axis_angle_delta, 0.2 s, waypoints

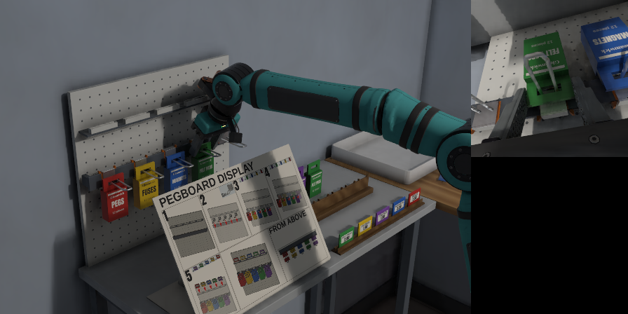R 844 257 1058, 51 8 -85, -16 99 0, 54. Camera -416 1041 1672, 75 -53 -40, -57 -82 0

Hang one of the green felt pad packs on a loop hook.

position: 0.1 0.0 -0.1; gripper: 7.2
